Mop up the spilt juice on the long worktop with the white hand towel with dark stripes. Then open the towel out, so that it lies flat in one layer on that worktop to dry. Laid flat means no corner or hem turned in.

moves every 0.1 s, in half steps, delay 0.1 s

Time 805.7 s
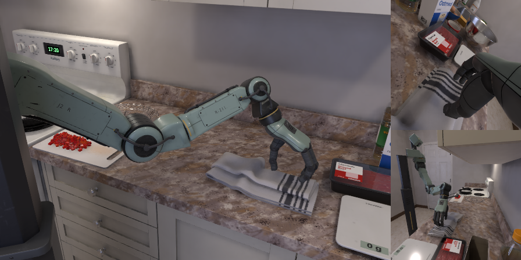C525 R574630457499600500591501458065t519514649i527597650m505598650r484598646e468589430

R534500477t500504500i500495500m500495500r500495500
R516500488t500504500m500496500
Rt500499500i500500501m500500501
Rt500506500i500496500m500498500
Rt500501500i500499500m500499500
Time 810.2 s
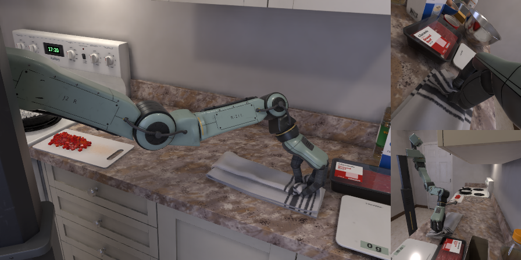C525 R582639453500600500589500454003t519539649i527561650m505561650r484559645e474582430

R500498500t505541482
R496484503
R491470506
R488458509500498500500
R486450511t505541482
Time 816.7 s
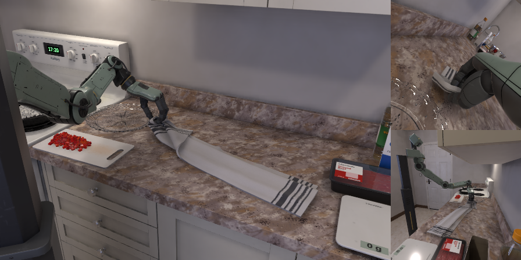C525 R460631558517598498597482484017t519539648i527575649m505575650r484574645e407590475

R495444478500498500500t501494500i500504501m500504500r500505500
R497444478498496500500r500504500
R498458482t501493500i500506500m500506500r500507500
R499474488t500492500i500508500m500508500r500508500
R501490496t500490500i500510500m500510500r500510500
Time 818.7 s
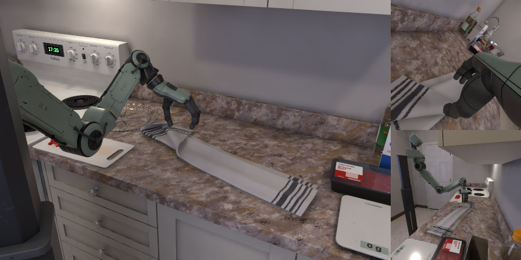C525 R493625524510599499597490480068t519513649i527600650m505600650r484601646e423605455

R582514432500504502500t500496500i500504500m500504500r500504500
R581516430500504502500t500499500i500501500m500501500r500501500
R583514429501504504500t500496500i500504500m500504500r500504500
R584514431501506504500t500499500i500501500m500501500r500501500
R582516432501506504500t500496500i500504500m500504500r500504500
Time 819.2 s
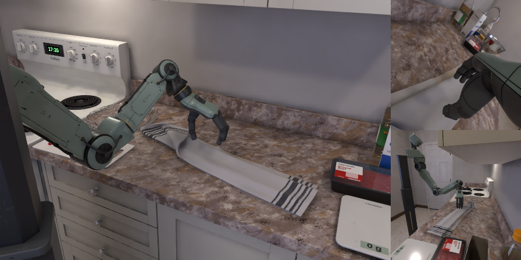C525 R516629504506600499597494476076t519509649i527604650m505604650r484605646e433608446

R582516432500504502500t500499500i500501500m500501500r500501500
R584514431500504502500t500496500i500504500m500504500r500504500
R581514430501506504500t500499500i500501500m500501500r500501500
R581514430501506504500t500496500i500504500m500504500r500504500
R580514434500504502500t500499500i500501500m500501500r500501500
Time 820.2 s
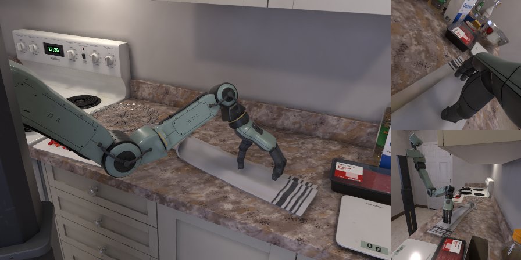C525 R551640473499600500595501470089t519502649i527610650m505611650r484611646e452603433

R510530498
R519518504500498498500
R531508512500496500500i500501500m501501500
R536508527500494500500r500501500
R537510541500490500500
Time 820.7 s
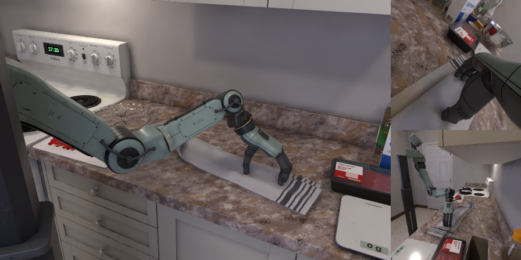C525 R558643476500600500596500472090t518501648i527610650m505610649r484611646e456599435

R531508551500488500500i500502500
R526508554500486502500t502502501
R526508556500486502500m500501501
R528508553502488500500t503502500
R524508548502488500500t503501500
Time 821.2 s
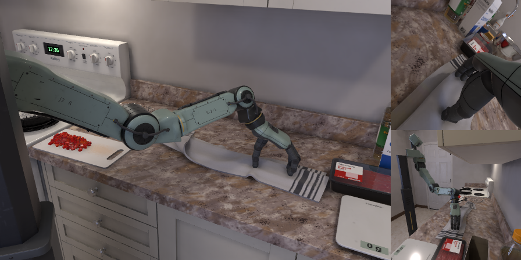C525 R567643489500600499599500484090t518502649i527611650m505611650r484611646e464585443

R516506539502490500500t503501500i501501501m501501501
R507496523
R497484507i501500500
R491470498
R491458494t500503500i500501499m500500499r500497500
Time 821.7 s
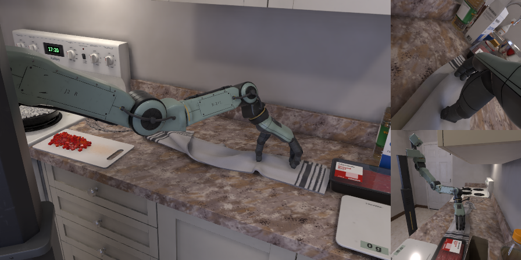C525 R568639494501600500599499488090t521502649i528611650m506612651r484612646e466582445

R492460493t499508500i499499500m499498499r500496500
R493472495t499499500m499499499r501500500
R498486498r500502500
R500496500
hold
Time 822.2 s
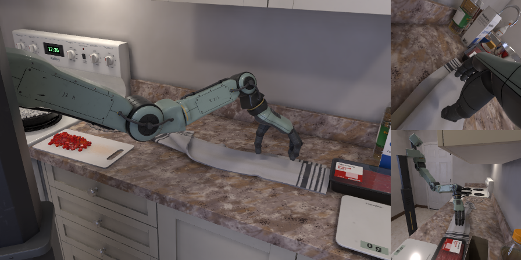C525 R567633493501600500599499488089t520503649i527610650m505611650r484611646e465583444

hold
hold
hold
Rt500498500i500503500m500493499r500499500
Rt500493500i497507500m501469489r500480497
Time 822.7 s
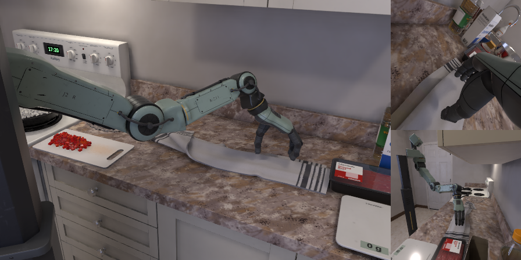C525 R567633493500600500599500488089t520502649i527611650m505609649r484611646e465583444

Rt500489499i495511499m502452468r501454479
Rt500488499i494510499m502453453r502443451
Rt500491499i497507499m500472455r503459439
Rm501489471r502483456
Ri498501499m501498492
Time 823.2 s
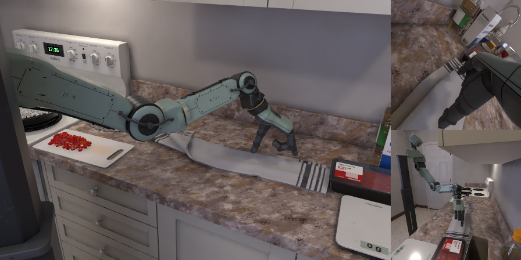C525 R567633493501600500599500488082t520487648i521624649m507553595r486549585e465583444

Rm501499495r500500495
R496500503t500501500i499499500
R486496513t500504501i499500500
R471492529500502500500t499506501i499500500
R453488547498506500500t500508501i500498500
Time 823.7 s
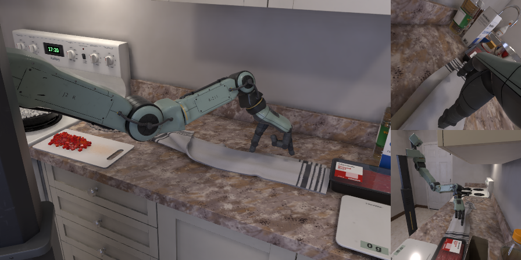C525 R564632496501600501599499487076t520490648i520620650m508552590r486549580e463584446

R439486558498508500500t500508501i500493500
R434482565500508500500t500509500i500491500
R432484565500508502500t500510500i500491499
R432484563500508502500t500510500i500491500
R432488563500508500500t500510500i500490500
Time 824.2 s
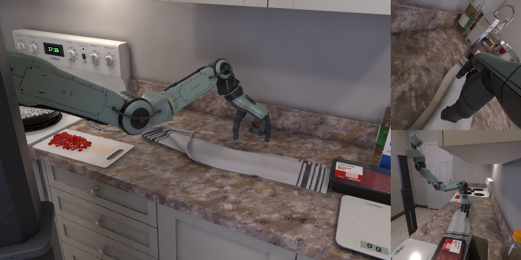C525 R546628514500600500598500479056t520505649i520607650m508552590r486549580e455584456

R431494562498506500500t500511500i500489500
R430498558498504502500t500510500i500489500
R432502553500504502500t500509500i500490500
R431506549t500509500i500490500
R430510547t500509500i500495500
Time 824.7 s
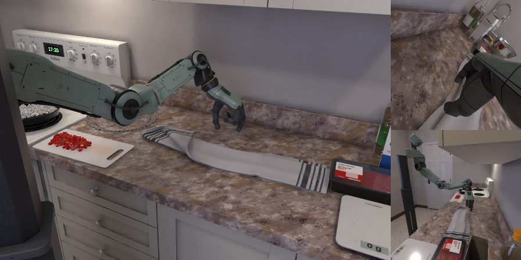C525 R527628530500600500597500475033t520519649i520591650m508552590r486549580e446582465

R430512547500502500500t500498500
R428514548t500507498i501489498m500500498r500500499
R428512548500502500500t500500499i500498500m500501500r501500500
R430514547t500505500i500499500r501500500
R430512547500502502500t500507499i500495499m499500500r500500499
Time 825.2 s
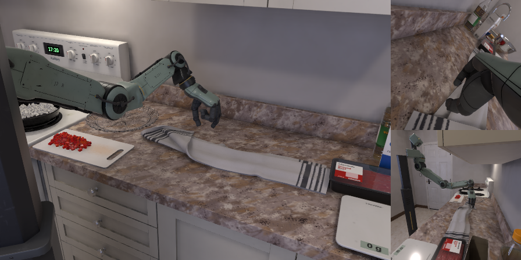C525 R508631544501600500596499473025t520525648i520585650m508553589r487549579e436581472

R430512545t501517497i502483496m500500496r499500496
R434510545500502500500t500500501i500501500m499500500r499500500
R446510536t500495501i499508501m500500501
R463506526t499491502
R480504512m500500501
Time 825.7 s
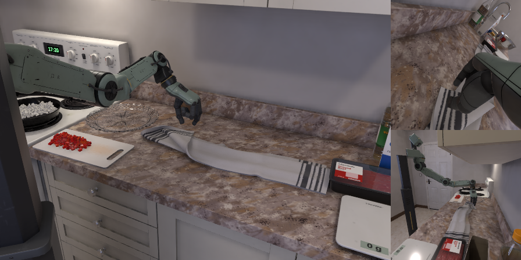C525 R492634555501600500596499472022t520528648i520585649m508552589r486549579e429575480

hold
hold
hold
R500512502
R499526504i499499500
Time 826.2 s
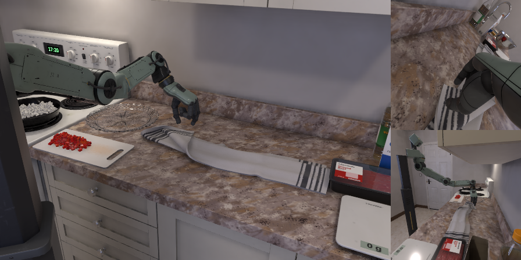C525 R491636555500600500596500472023t519527649i520586650m508552589r486549579e428574480

R499534504
R499534504t500501500i500500501
R499530504t500503500i500499500
R499526504t500501500i500500501
R498516502i500499500
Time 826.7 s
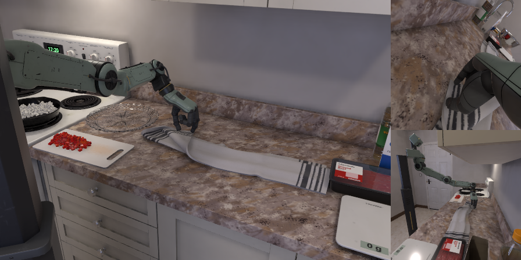C525 R491644557500600500596500472022t519528649i520586650m508552589r486549579e429567483

R500508500i500499500
Rt501499500
Rt501500500i500497499
Rt501504500i500494500
Ri500495500
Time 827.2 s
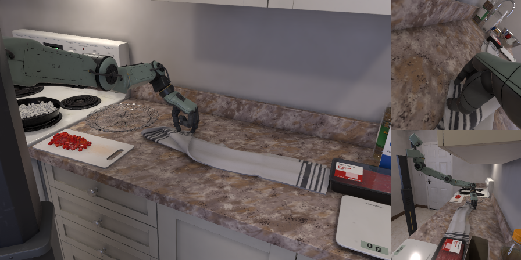C525 R491644557500600500596500472021t518528648i520584650m508552589r486549579e430565484

hold
Rt501504500i500494500
Rt501504500i501495500
Rt501504500i501494500
Rt501505500i501494500
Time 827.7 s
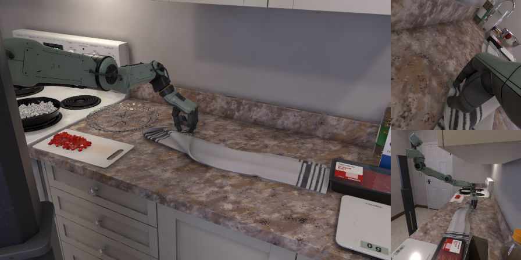C525 R491644557500600500596500472013t519532649i521577650m508552589r486549579e430565484

Rt501505500i501494500
Rt501505500i501494500
Rt501505500i501494500
Rt500505500i500494500
Rt500505500i500494500
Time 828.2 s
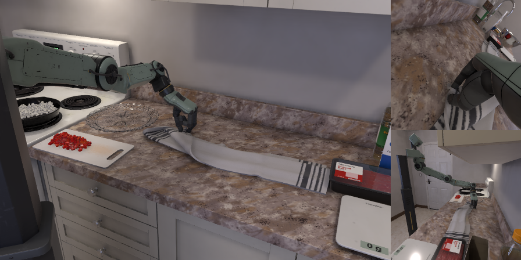C525 R491644557500600500596500472004t519538649i522569651m508552589r486549579e430565484

Rt500506500i500494500
Rt501506500i501493499
Rt501507499i501493498
hold
Rt503521493i504480492m500500498r500500498
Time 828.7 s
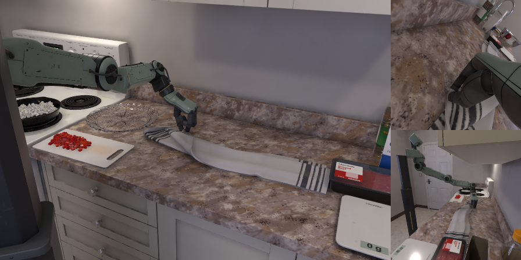C525 R491644557500600501596500472000t519541649i522564651m508552589r486549579e430565484

Rt504534486i506467484m500500496r500500496
Rt505539482i506461479
Ri502464480m500500496r500500497
Rm500500496r500500497
Ri507463480r500500497
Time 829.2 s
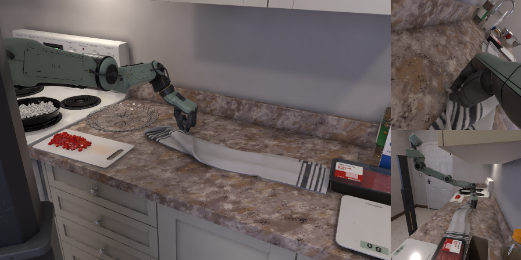C525 R491644557500600501596500472000t517543649i523561650m508553584r486549574e430565484

Rt507538482m501500496r500501497
Ri507463479m501500496r500501497
Rt508540482i508462479r500501497
Rm500500497r500501497
Rm500501497r500501497
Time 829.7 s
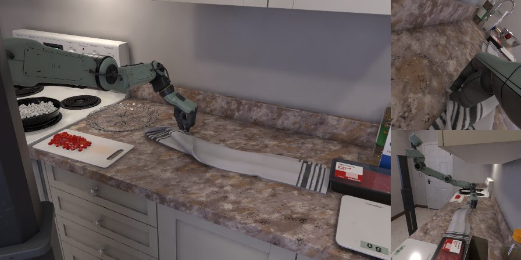C525 R491644557500600501596500472000t516543649i523561650m509553578r486550570e430565484

Rr500501498
R497506496r500501499
R497498496
R494490493
R492482491500498498500
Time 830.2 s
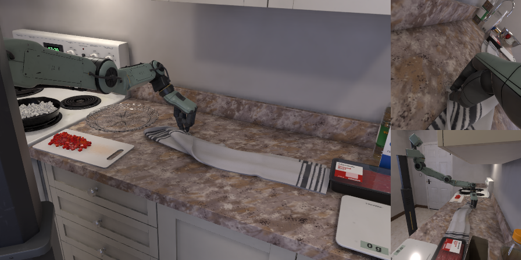C525 R491643556500600500596500472000t516543649i523561650m509554576r486551568e429570482

R490474492
R487462488498496498500
R485454485497496496500
R480452482499496496500
R475452477500494498500
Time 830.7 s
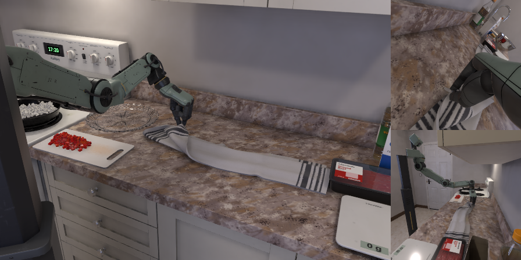C525 R487632553503600500597497475000t516543649i523561650m509554576r486551568e424583476

R469454470497490496500
R464458465497488496500
R457462460499488496500
R452462455499488496500
R449464451497486495500
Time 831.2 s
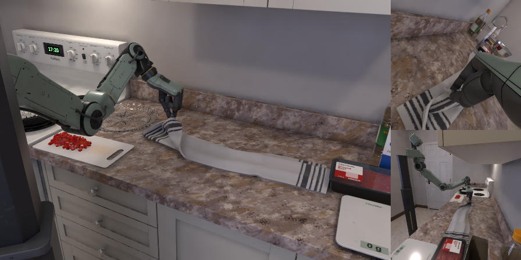C525 R476620543507600500599493486000t516543649i523561650m509554576r486551568e417597467

R446468446497484495500
R443474441497484495500
R440484439497486495500
R438496437497488495500
R440510437499490494500
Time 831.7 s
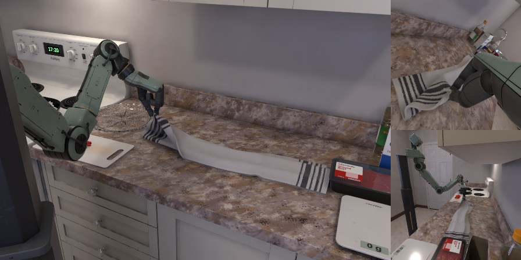C525 R460614527513599501599487500000t516543649i523561650m509554576r486551568e407610454

R442520439498490492500
R443526441498492492500
R445532444499492494500
R455536450498492498500
R465536458496494503500
